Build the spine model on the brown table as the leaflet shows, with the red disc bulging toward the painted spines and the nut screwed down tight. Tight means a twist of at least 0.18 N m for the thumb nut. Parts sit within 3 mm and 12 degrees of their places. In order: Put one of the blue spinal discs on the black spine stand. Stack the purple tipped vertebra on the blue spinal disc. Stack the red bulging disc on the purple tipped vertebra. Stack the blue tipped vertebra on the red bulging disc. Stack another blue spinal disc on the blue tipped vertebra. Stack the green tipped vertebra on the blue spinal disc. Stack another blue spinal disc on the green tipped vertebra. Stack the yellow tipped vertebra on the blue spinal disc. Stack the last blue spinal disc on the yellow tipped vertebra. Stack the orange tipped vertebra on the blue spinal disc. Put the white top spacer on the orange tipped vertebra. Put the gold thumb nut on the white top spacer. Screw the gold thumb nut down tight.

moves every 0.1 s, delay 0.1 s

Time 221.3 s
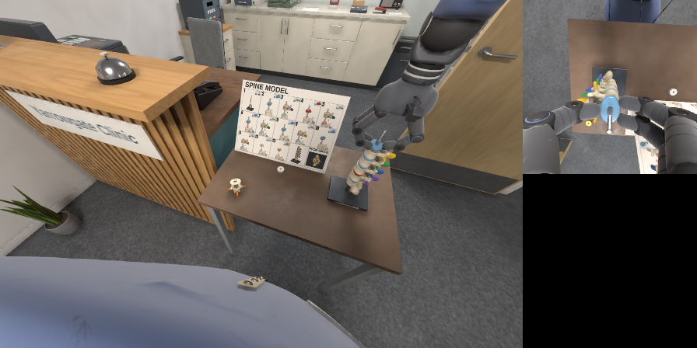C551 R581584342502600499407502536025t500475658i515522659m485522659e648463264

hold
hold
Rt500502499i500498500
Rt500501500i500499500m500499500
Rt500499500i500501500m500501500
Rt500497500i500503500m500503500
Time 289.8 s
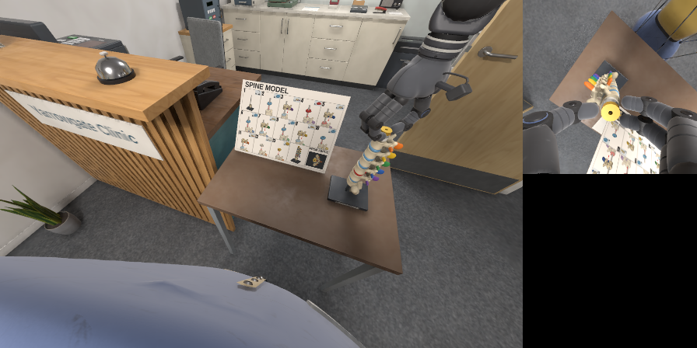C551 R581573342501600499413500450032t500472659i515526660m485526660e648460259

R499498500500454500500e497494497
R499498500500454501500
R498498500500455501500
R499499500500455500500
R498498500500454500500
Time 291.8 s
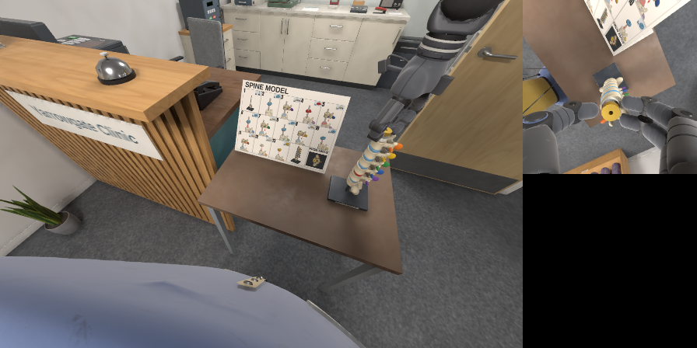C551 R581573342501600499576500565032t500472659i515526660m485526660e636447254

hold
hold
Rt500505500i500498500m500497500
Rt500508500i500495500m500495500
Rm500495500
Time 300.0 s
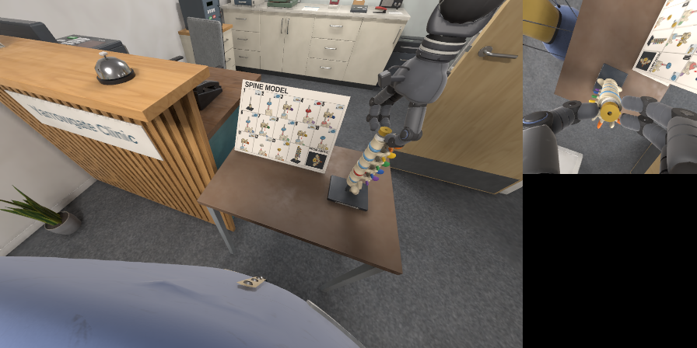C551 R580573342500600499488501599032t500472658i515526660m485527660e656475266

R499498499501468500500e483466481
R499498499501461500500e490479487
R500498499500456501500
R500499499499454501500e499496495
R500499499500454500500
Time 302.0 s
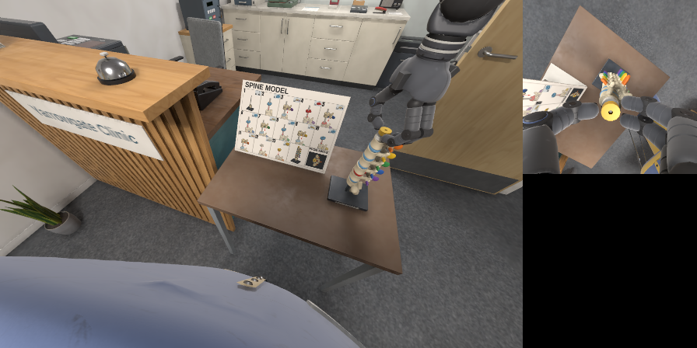C551 R581573342501600499544499410032t500472658i515526660m485527660e643455257

R498498500500452500500e494493496
R498498499500451501500
R498498499500451501500e495494496
R499498499500452500500
R499498500500452500500e493493497
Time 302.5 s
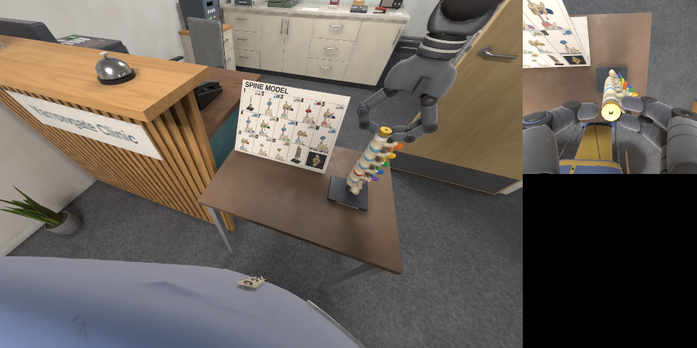C551 R580573342501600499598499481032t500472658i515526660m485527660e639451255

R498498500500451500500
R498498499500451500500e494493496
R499499498500457500500
R499499499499464500500
R499499500499472501500e496496498
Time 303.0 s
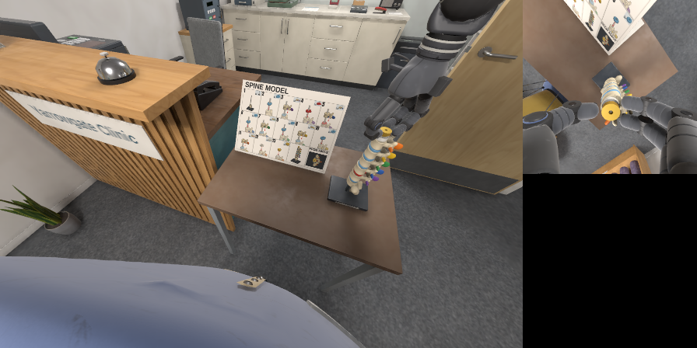C551 R581573342501600499582500558032t500472658i515526660m485527660e635447254

R498498500500479501500
R498498499501488500500
R499499499
hold
Rt500502501i500499501m500498500
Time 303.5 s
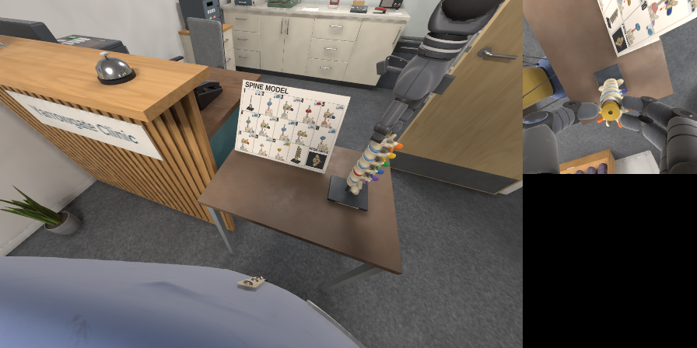C551 R581573342500600500572500569032t500472658i515526660m485527660e634445253

Rt500506501i500496501m500495500
Ri500495500m500495500
Rt500504500i500495500m500495500
Rt500498500i500495500m500495500
Rt500497499i500495500m500495500
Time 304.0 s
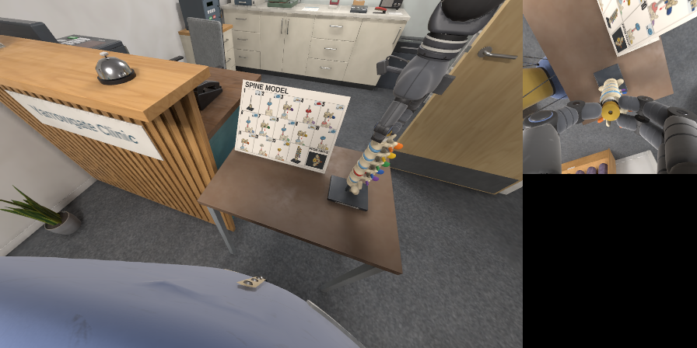C551 R581573342500600500572500569021t500476659i515520660m485520660e634445253

Ri500495500m500495500
Ri500495500m500501500
Ri500495500m500501500
Rt500502500i500499499m500498499
Rt500504499i500498498m500496498
Rt500505499m500495498
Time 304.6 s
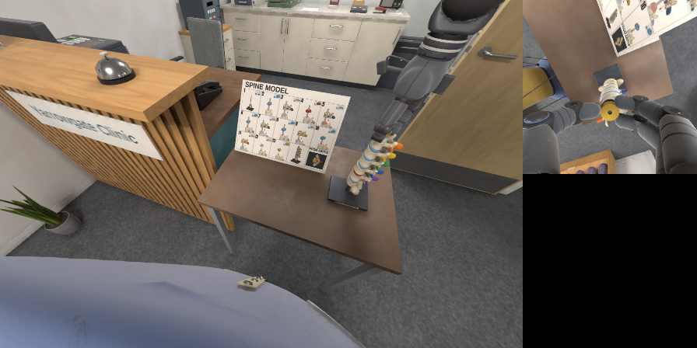C551 R581573342500600499572500569018t500476658i515516660m485518660e634445253

Ri500497498
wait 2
R498499499500504500500i500497499m500496499
R498499499500510500500t500503499
R498498500500516499500
R498498500500521499500
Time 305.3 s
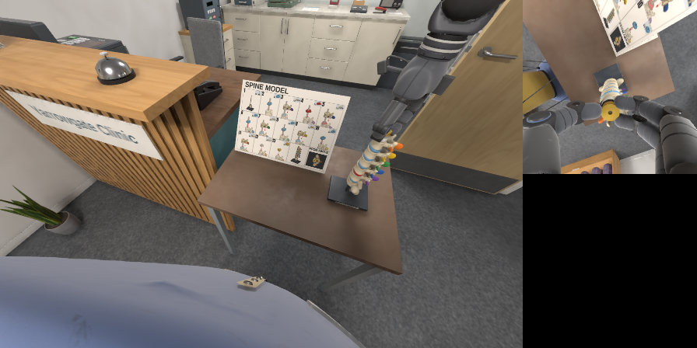C551 R581573342500600499579500562017t500477658i515515660m485518660e635446253

R498499500500526500500m500495498
R499499500500531500500e507506502
R499499500500533499500
R498499500500533499500
R498499500501533500500
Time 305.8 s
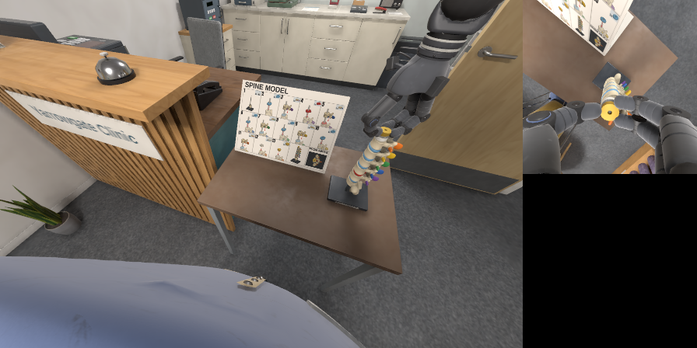C551 R581573342501600499599499512017t500477658i515515660m485518660e638449255

R498498500501533500500e506506501
R498499500500533499500
R498499500500533499500
R498499500500533500500
R498499500500533500500e506506502
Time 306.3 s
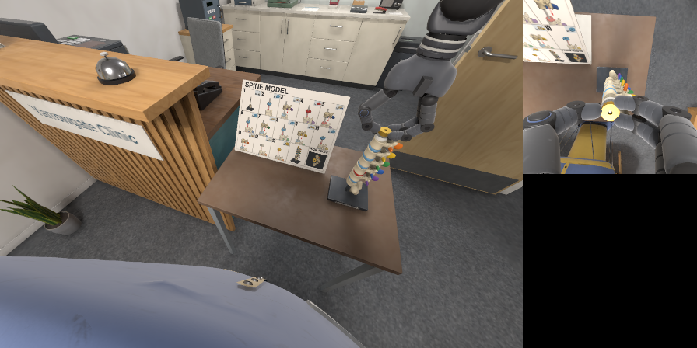C551 R581573342500600499587499451017t500477658i515515660m485518660e641453256

R499499500500533499500
R498499500500533499500
R499499500500533499500
R499499500500533499500e505506502
R499499500500533499500
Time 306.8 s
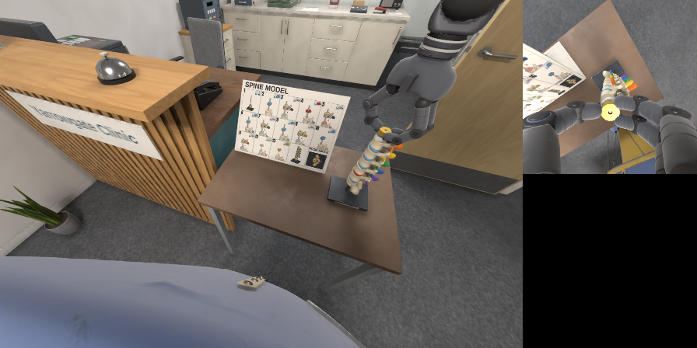C551 R581573342500600499536499407017t500477658i515515660m485518660e643455257

R499498500501533500500e506506501
R499499500501533500500
R499499500500533500500
R499499500500533499500e504506503
R498499500500533499500
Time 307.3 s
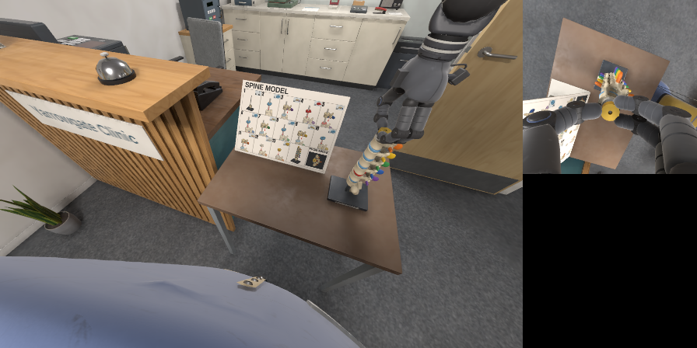C551 R581573342500600499480499402017t500477658i515515660m485518660e646458258

R498499500500533500500e504506502
R499499500500533500500
R499499500500533499500
R499499500500533499500e505506502
R499499500500533500500
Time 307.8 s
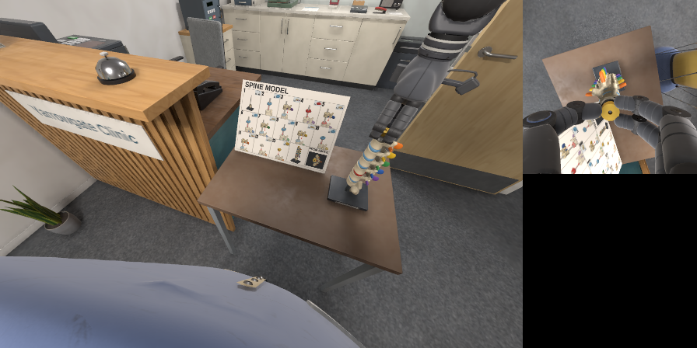C551 R581573342501600499426500433017t500477658i515515660m485518660e648460259

R499499500500533500500
R499499500500533500500e504505502
R499499500500533499500
R499499500500533499500
R499499500500533500500e505507501
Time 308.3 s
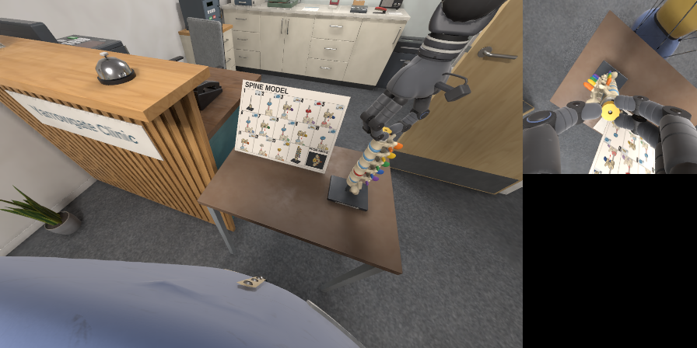C551 R581573342501600499400501496017t500477658i515515660m485517660e650463261

R499499499500533500500e503503499
R499499500500533499500e495491495
R499499500500533499500e495492496
R499499499501533500500
R500499500500533500500e506506500
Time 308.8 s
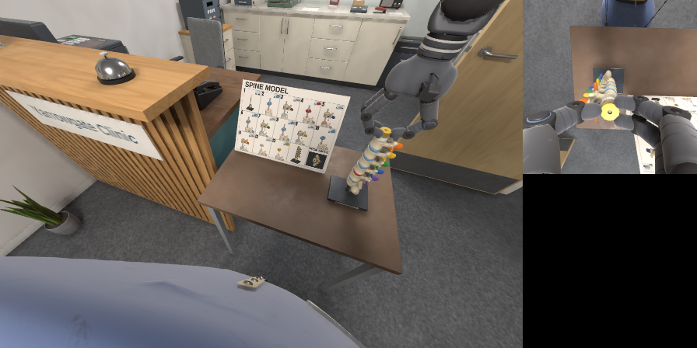C551 R581573342501600499414501550017t500476659i515515660m485517660e649462259

R499499500500533500500
R498499500500532499500e504504502
R499499499500532499500
R499499499500533500500
R499499500500533500500e505506501
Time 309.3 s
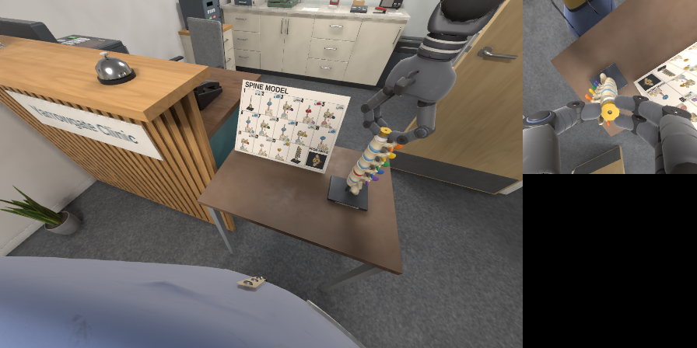C551 R581573342501600499466501594017t500477658i515515660m485517660e651464261

R499499499500528500500
R498499499501523499500e498496497
R499499499501517499500e493488493
R499498499500512500500
R499499499500507500500
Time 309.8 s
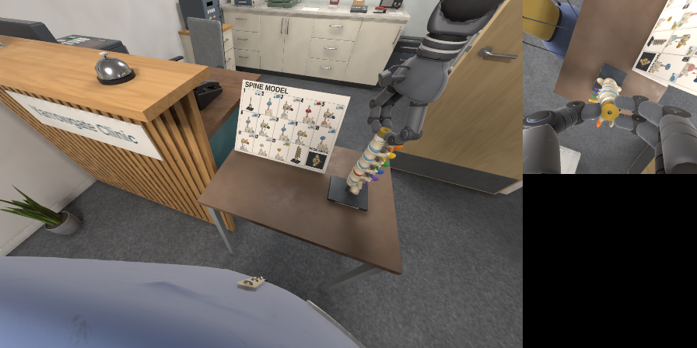C551 R581573342501600499505501600017t500477658i515515660m485517660e649461260

R500499499500502500500
Re500499498
hold
R499499499
R499499499i500498499m500497499
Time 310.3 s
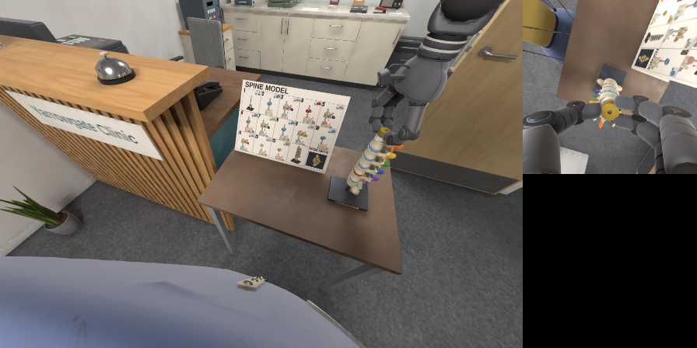C551 R581573342501600499507501600017t500477658i515515660m485517660e648461260

Rt500501500i500499500m500499500
Rt500499500i500501500m500501500
Rt500498500i500502500m500502500
Rt500496500i500504500m500503500
Rt500495500i500504500m500504500
Ri500511500m500508500
Rt500499500i500508500
Rm500504500
